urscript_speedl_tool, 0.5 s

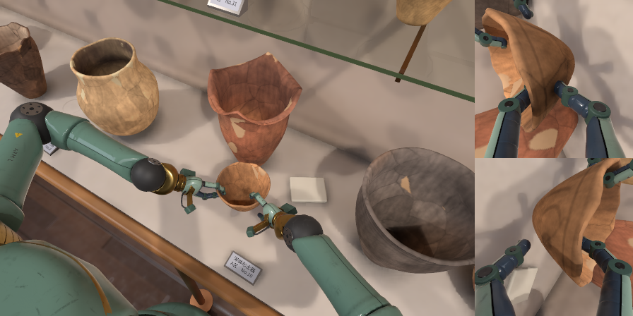R 26 619 311, -42 64 64, -36 -77 54, 38, tips 0 -26 97, 0 24 97. L -55 622 345, 79 61 7, -60 80 -6, 0, tips 0 4 95, 0 -6 97. Camera 1434, -2 81 58, 100 3 0

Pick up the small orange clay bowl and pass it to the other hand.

speedl(in_tool([0.000, 0.000, 0.000, 0.00, 0.00, 0.00]), a=5) # right
rq_move(195) # right
set_thumb([0.000, 0.017, 0.000]) # right
set_index([0.000, -0.014, 0.000]) # right
speedl(in_tool([0.000, 0.000, 0.000, 0.00, 0.00, 0.00]), a=5) # left
rq_move(255) # left
set_thumb([0.000, 0.000, 0.000]) # left
set_index([0.000, 0.000, 0.000]) # left
